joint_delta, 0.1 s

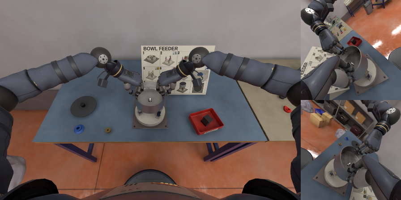R joints 77 40 -88 96 104 -55 -42, 500 -70 194, 0 1 -100, 0 100 1, 0, tips 15 39 124, 24 52 126, 6 53 125, -10 43 56, -22 42 51. L joints 72 40 -81 97 99 -59 -41, 499 74 194, 0 0 -100, -1 100 0, 0, tips 16 -39 124, 25 -53 126, 6 -53 126, -10 -43 55, -22 -42 51. Torso joints 799. Base. Head 0 55. Camera 123 0 679, 57 0 -82, 0 -100 0

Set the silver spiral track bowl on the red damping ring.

R498500499500498501498500t501519492i496487495m500492496r500500500l501499501 L499501498500499502497500t503480492i495514494m499510495r500500500l501501501 B500500500
